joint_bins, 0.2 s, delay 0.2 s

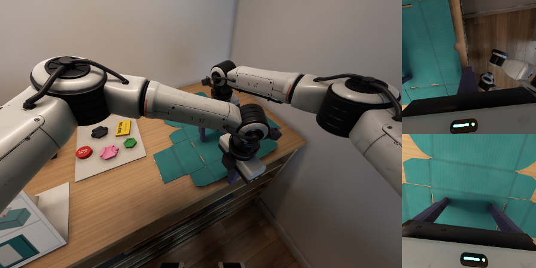R joints 85 7 -99 52 -87 80 17, 579 -67 15, -1 0 -100, 47 -88 0, 128. L joints 92 -6 -106 86 -87 74 30, 368 -99 21, 1 0 -100, -88 -47 0, 0. Torso joints 330. Base. Head 0 49. Camera 146 0 496, 66 0 -75, 0 -100 0

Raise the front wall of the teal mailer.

128 128 128 128 128 128 128 255 130 127 126 127 125 129 129 0 128 128 128 128 128 128
